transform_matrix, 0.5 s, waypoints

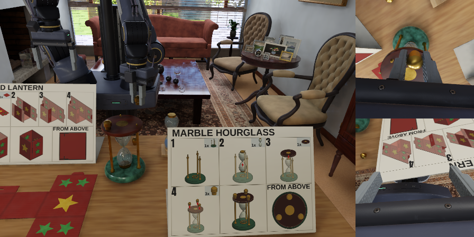R 349 -94 348, 0 0 -100, 0 -100 0, 110. L 409 195 256, 0 0 -100, 49 87 0, 24. Base. Camera 1221 332 615, -89 0 -46, -2 100 3
right matrix: 1.000 -0.001 -0.001 0.349 -0.001 -1.000 0.000 -0.094 -0.001 0.000 -1.000 0.348; gripper: 0.110
left matrix: -0.870 0.493 -0.002 0.409 0.493 0.870 -0.002 0.195 0.001 -0.002 -1.000 0.256; gripper: 0.024
base: 0.000 0.000 0.000

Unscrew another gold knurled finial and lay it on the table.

right matrix: 1.000 -0.001 0.000 0.349 -0.001 -1.000 -0.001 -0.094 0.000 0.001 -1.000 0.348
left matrix: -0.454 0.891 -0.006 0.341 0.891 0.454 -0.002 0.190 0.001 -0.006 -1.000 0.254; gripper: 0.000
